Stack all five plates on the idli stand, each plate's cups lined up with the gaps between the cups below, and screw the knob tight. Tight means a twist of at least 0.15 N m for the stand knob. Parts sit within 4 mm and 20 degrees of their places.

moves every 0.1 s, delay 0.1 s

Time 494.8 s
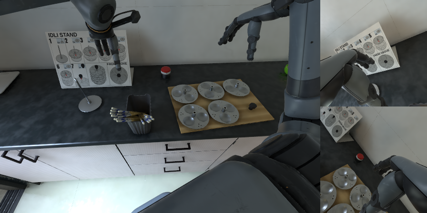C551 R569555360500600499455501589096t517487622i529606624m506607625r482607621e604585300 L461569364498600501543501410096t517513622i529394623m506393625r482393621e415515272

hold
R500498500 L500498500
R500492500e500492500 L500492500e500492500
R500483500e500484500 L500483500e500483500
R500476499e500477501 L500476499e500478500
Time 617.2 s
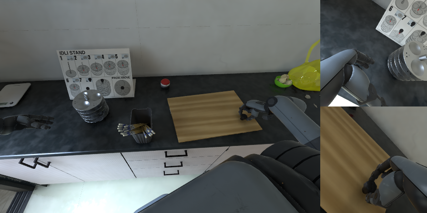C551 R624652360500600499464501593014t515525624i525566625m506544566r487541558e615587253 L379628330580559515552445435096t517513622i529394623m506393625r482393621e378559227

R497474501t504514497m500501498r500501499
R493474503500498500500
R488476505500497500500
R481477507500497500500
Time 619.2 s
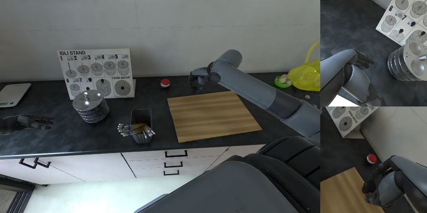C551 R548616379501600498443502582014t517525624i525566625m506545564r487542557e614578287 L379628331580559515553445435096t517513622i529394623m506393625r482393621e378560227

R456489502500495501500
R457488501501496501500
R457487500501496500500
R456487499500495500500
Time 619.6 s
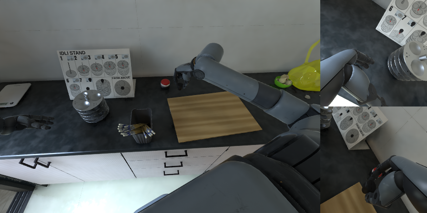C551 R529611380500600499438501578014t517525624i525566625m506545564r487542557e608578298 L379628331580559515553445435096t517513622i529394623m506393625r482393621e378560227

R456488499500495501500
R457490499500495501500
R458491498500495500500
R457492497500495500500
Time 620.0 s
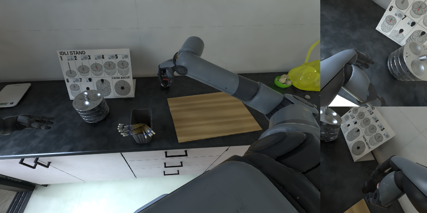C551 R511607380501600499432501574014t517525624i525566625m506545564r487542557e598580310 L379628331580559515553445435096t517513622i529394623m506393625r482393621e378560227

R456492496500495501500
R456493496500495501500
R456494496501495501500
R456495496501495500500
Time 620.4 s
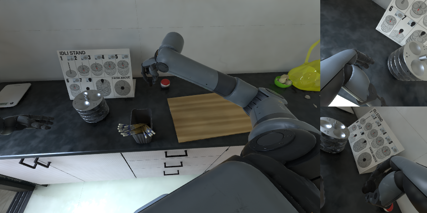C551 R491604379500600498427501568014t517525624i525566625m506545564r487542557e585582319 L379628331580559515553445435096t517513622i529394623m506393625r482393621e378560227

R457496497500496500500
R457496497500496501500
R458498497500495501500
R457500496501495500500
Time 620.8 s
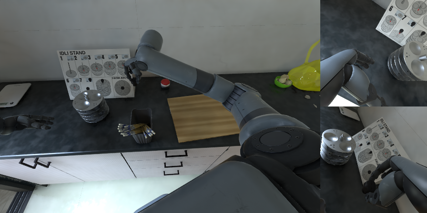C551 R473602377500600498423501563014t517525624i525566625m506545564r487542557e570583326 L379628331580559515553445435096t517513622i529394623m506393625r482393621e378560227

R456502495501496500500
R455502495500496501500
R455501494500495501500
R454502493501495500500
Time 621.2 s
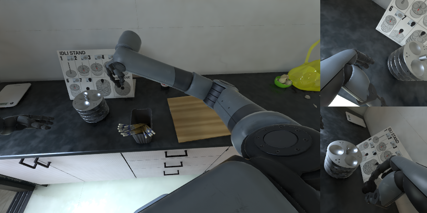C551 R453603376501600498418502558014t517525624i525566625m506545564r487542557e554583330 L379628331580559515553445435096t517513622i529394623m506393625r482393621e378560227

R453503493501496501500
R455503493500496501500
R457504494500496501500
R457505494501496501500
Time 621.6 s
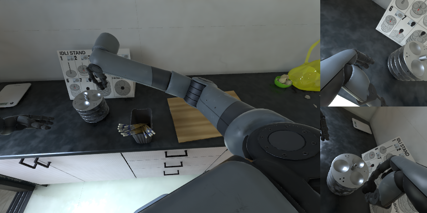C551 R433604373501600498415502552014t517525624i525566625m506545564r487542557e537580330 L379628331580559515553445435096t517513622i529394623m506393625r482393621e378560227

R458505495501496501500
R463506496500497500500
R470508496500498500500
R478509497501499501500
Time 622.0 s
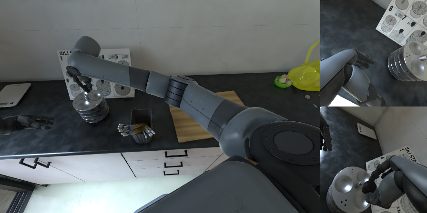C551 R416607371502600498412502548014t517525624i525566625m506545564r487542557e520575327 L379628331580559515552445435096t517513622i529394623m506393625r482393621e378560227

R486508499
R494505500
hold
hold
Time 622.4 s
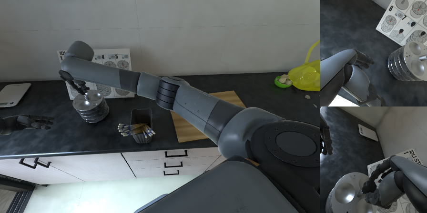C551 R411610371501600499412501547014t517525624i525566625m506545564r487542557e513574324 L379628331580559515552445435096t517513622i529394623m506393625r482393621e378560227

hold
hold
R501501501499500500500
R501502502
R501501503499500501500
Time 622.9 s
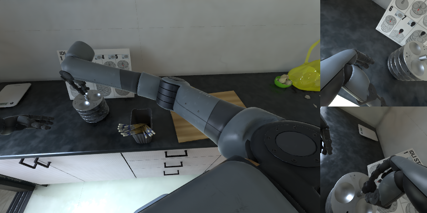C551 R411610371501600499412501547014t517525624i525566625m506545564r487542557e513574324 L379628331580559515552445435096t517513622i529394623m506393625r482393621e378560227

R501501503499500501500
R501502503
R501502502499500500500
R501502501
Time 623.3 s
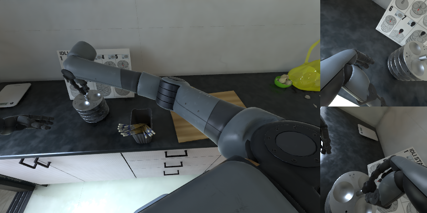C551 R411611372500600498412501547014t517525624i525566625m506545564r487542557e513574324 L379628331580559515552445435096t517513622i529394623m506393625r482393621e378560227

R500502500
R500502500
R500502500
R500502500
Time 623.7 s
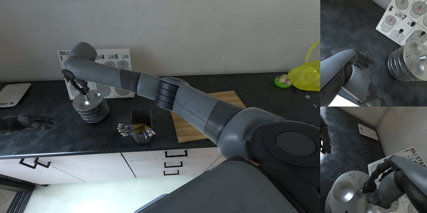C551 R411612372500600497412501547014t517525624i525566625m506545564r487542557e513574324 L379628331580559515552445435096t517513622i529394623m506393625r482393621e378560227

R500502500
R501502500
R501502500
R501502500
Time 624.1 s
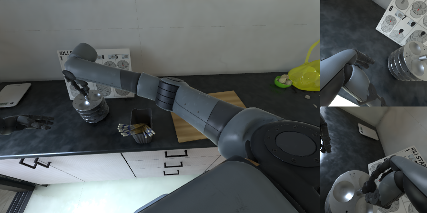C551 R411613372500600497412501547014t517525624i525566625m506545564r487542557e512574324 L379628331580559515552445435096t517513622i529394623m506393625r482393621e378560227

R501502500
R500502500
R500502500
R500502500
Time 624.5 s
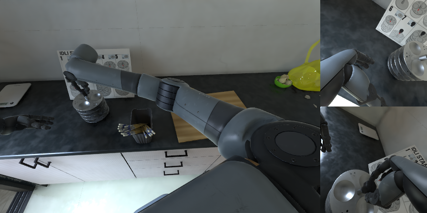C551 R411614372500600497412501547014t517525624i525566625m506545564r487542557e513575323 L379628331580559515552445435096t517513622i529394623m506393625r482393621e378560227

R501503500
hold
R501499501
hold
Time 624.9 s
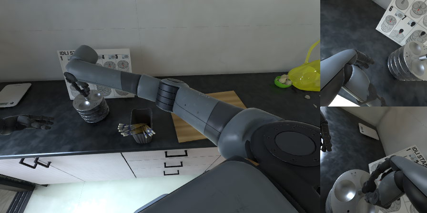C551 R411614372500600497412501547014t517525624i525566625m506545564r487542557e513575323 L379628331580559515552445435096t517513622i529394623m506393625r482393621e378560227

hold
hold
hold
hold
R501500501
hold
R500501500
R500502500
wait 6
Rt501512497i499488497m500500499r500501499
Rt500511497i499489497
Rt500510498i499490498
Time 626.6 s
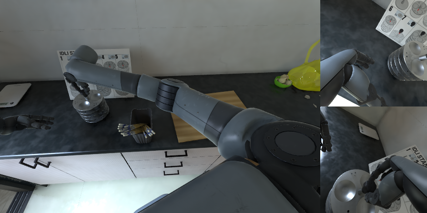C551 R411614372500600497412501547014t517525624i525566625m506545564r486543556e512575323 L379628331580559515552445435096t517513622i529394623m506393625r482393621e378560227

R501502501
Rt501509498i499491497
Ri499491497
hold
hold
Rt501508498
Ri499492498
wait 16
R501502501500503500500
R501502501499509500500
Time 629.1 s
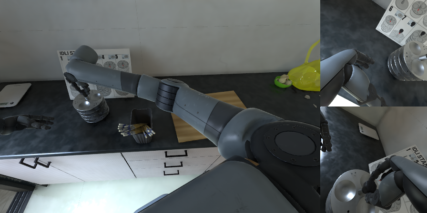C551 R411614372500600497412501547015t516525623i525566625m506545563r486543556e513575323 L379628331580559515552445435096t517513622i529394623m506393625r482393621e378560227

R501502501499514500500
R500502501500515499500
R500502500500516499500
R500502500500516499500
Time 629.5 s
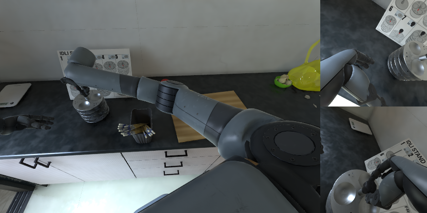C551 R411614372499600496421502561015t516524623i525566625m506545563r486543556e512577323 L379628331580559515552445435096t517513622i529394623m506393625r482393621e378560227

R500502501500516500500
R500501501500516500500
R500502501500516499500
R500502501500516499500
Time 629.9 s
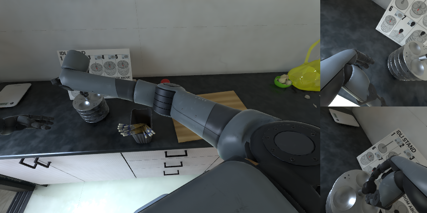C551 R411614372499600496438502578015t515524623i525565624m506545563r486543556e510577321 L379628331580559515552445435096t517513622i529394623m506393625r482393621e378560227

R500501500500516499500
R500501501500516500500
R500502501500513500500
Rt504510499i500494499
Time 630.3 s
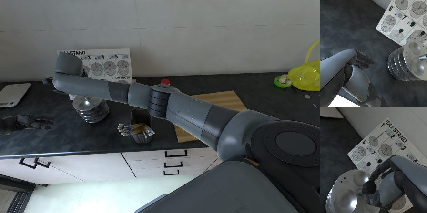C551 R412615371499600496457503590015t515523623i525564624m506545563r486543556e506577318 L379628331580559515552445435096t517513622i529394623m506393625r482393621e378560227

hold
hold
hold
R500501501t502506499i500497499
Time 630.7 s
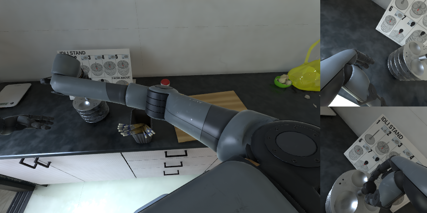C551 R412614371498600496463503593015t516523624i525564625m506545563r486543556e504576317 L379628331580559515552445435096t517513622i529394623m506393625r482393621e378560227

Rt500501500i500499500
Rt500499500i500501500
Rt500499500i500502500
Rt500498500i500503500
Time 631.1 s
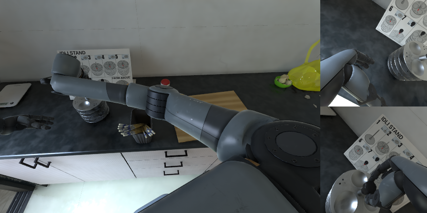C551 R412614371499600496463503593017t516521624i525565625m506545563r486543556e505576317 L379628331580559515552445435096t517513622i529394623m506393625r482393621e378560227

Rt500498500i500503500
Rt501496500i501506500m500499504r500499503
Rt501497500m500498507r500497506
Rt501500500m500499508r500498507
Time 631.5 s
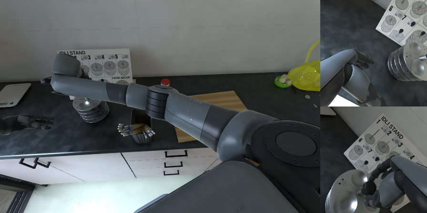C551 R412615371499600496463503593022t516519624i526569625m506545564r486543557e505576317 L379628331580559515552445435096t517513622i529394623m506393625r482393621e378560227

Rt500502500m500500506r500498506
Rt500502500m500501505r500500505
Rr500500503
Rr500500502
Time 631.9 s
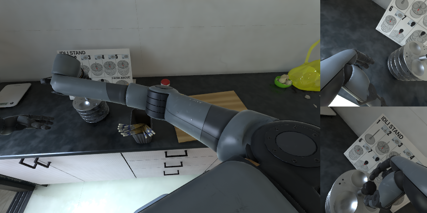C551 R412615371499600496463503593023t516519624i526573625m506544573r487540565e505576317 L379628331580559515552445435096t517513622i529394623m506393625r482393621e378560227

hold
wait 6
R500500500500495500500
R500500499500485500500
R500500498500478501500
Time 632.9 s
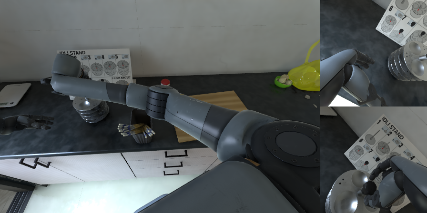C551 R412615371499600496460503592023t516519624i526573625m506544575r487540567e505576317 L379628331580559515552445435096t517513622i529394623m506393625r482393621e378560227

R500500499500475501500
R500499500500474501500
R501499499500474501500
R501500499500474501500
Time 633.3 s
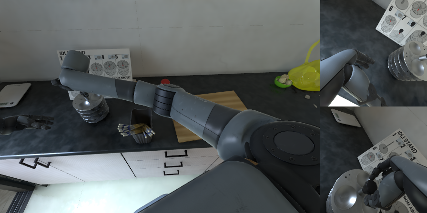C551 R411615371499600496430502572023t516519624i526573625m506544575r487540567e510578321 L379628331580559515552445435096t517513622i529394623m506393625r482393621e378560227

R500500499500474501500
R500499500500474501500
R500499500500479501500
R500499500500490500500
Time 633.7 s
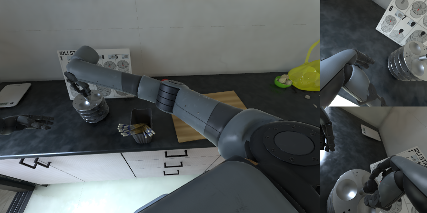C551 R411615372500600497408501540023t516519624i526573625m506544575r487540567e513576323 L379628331580559515552445435096t517513622i529394623m506393625r482393621e378560227

R500500500500497500500
hold
hold
R500500499
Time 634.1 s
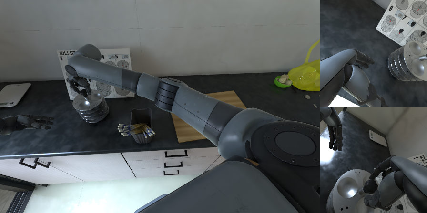C551 R411615372500600497405501531023t516519624i526573625m506544575r487540567e512575323 L379628331580559515552445435096t517513622i529394623m506393625r482393621e378560227

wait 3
Rt501506500i500496500
hold
Rt500505500i499496500
Rt500505500i500501500
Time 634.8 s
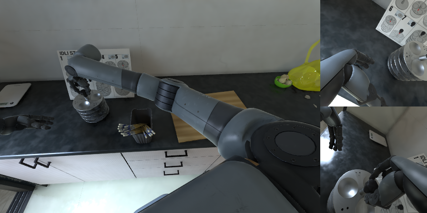C551 R411615372500600497405501531017t517524624i526570625m506544575r487540567e512575323 L379628331580559515552445435096t517513622i529394623m506393625r482393621e378560227

Rt500504500i500501500
Rt500501500i500498500
Rt500505499i499493499m500500499r500500499
Rt500507498i499491498m500500497r500500497
hold
Rt501508498i499491498m500500497r500500497
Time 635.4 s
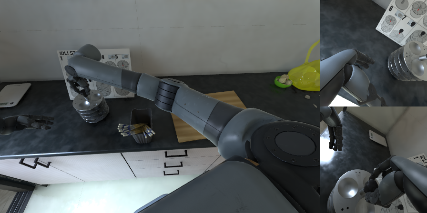C551 R411615371500600497405501531014t517526624i525569625m506544573r487540565e512575323 L379628331580559515552445435096t517513622i529394623m506393625r482393621e378560227

Rm500500497r500500497
Rm500500497r500500497
Rm500500497r500500497
hold
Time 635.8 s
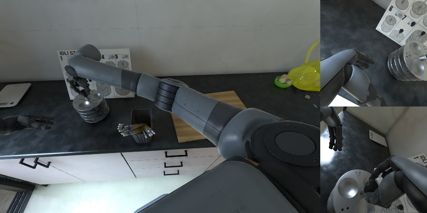C551 R411615371500600497405501531014t517526623i525568625m506544569r487540561e512575323 L379628331580559515552445435096t517513622i529394623m506393625r482393621e378560227

Rm500500497r500501497
hold
hold
Rm500500497r500501499
hold
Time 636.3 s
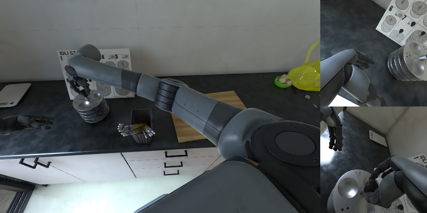C551 R411615371500600497405501531014t517526624i525568625m506544566r487541558e512575323 L379628331580559515552445435096t517513622i529394623m506393625r482393621e378560227

hold
hold
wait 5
R501499500500506500500
R501500500500519499500
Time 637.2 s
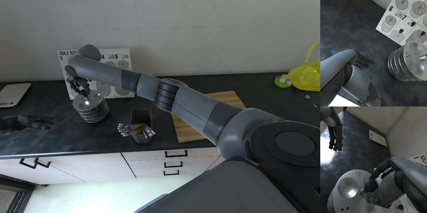C551 R411615372500600497405501531014t517526623i525568625m506544563r487542557e512575323 L379628331580559515552445435096t517513622i529394623m506393625r482393621e378560227

R501500501500530499500
R500500500500534499500
R500500500500536499500
R500500501499537499500
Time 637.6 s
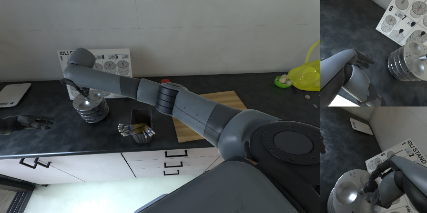C551 R411615371499600496419502559014t516526624i525568625m506544563r487542557e512578322 L379628331580559515552445435096t517513622i529394623m506393625r482393621e378560227

R500500501500537499500
R500500500500525499500
hold
Rt502508499i500495499m500501500r500501499
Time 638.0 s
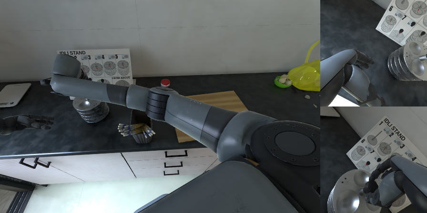C551 R411615370499600496461503592014t516525624i525567625m506544563r487542557e505577317 L379628331580559515552445435096t517513622i529394623m506393625r482393621e378560227

R500500501500500500500t502505499i500497499m500500501r500501500
Ri500498499m500500503r500500502
R500500500t502506499m500499504r500499503
Ri500498500m500500502r500499502
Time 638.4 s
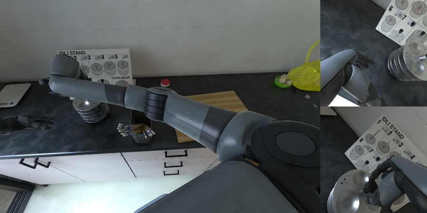C551 R411615370499600496463503593015t516524624i525567624m506544564r486543557e504577316 L379628331580559515552445435096t517513622i529394623m506393625r482393621e378560227

Rt501502500i500499500m500500499r500500499
Rt500499500i500499500m500500497r500501498
Rt500498500i500501500m500500498
Rt500498500i500502500
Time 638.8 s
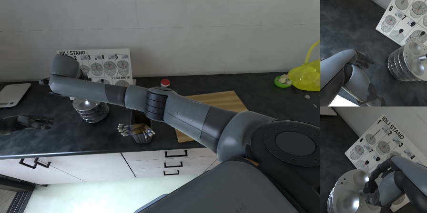C551 R411615370499600496463503593016t516523624i525568625m506544565r487542558e504577316 L379628331580559515552445435096t517513622i529394623m506393625r482393621e378560227

Rt500498500i500503500
Rt500497500i500503500
Rt500497500m500500501r500500501
Ri500502500m500500505r500498504
Rt501499500m500499507r500499505
Rt501500500m500499507r500499505
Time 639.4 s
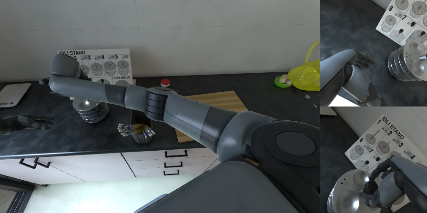C551 R411615370499600496463503593022t516519624i526571625m506544566r487542559e504577316 L379628331580559515552445435096t517513622i529394623m506393625r482393621e378560227

Ri500501500m500500505r500499505
Rm500501504r500499504
hold
hold
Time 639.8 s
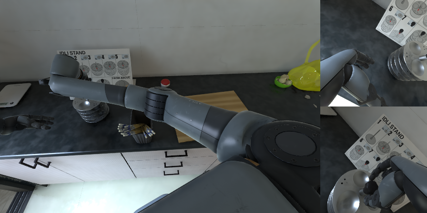C551 R411615370499600496463503593023t517519624i526573625m506543574r487540565e504577316 L379628331580559515552445435096t517513622i529394623m506393625r482393621e378560227

Rr500500501
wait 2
R500500500500495500500
R500500500500485500500
R501500500500478501500
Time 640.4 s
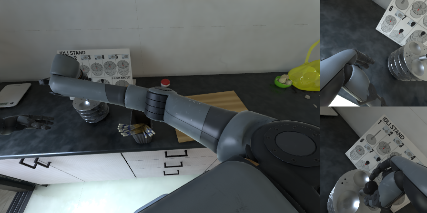C551 R411615370499600496460503592023t517519624i526573625m506544575r487540567e504577316 L379628331580559515552445435096t517513622i529394623m506393625r482393621e378560227

R501500500500475501500
R501500501500474501500
R501499501500474501500
R500499500500474501500
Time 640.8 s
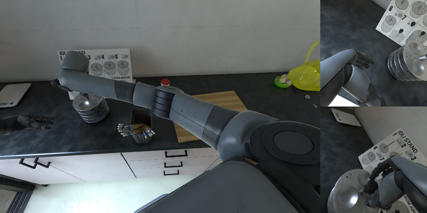C551 R411615371500600496431503572023t517519624i526573625m506544575r487540567e510579320 L379628330580559515552445435096t517513622i529394623m506393625r482393621e378560227

R500500500500474501500
R500499500500474501500
R500499500500479501500
hold
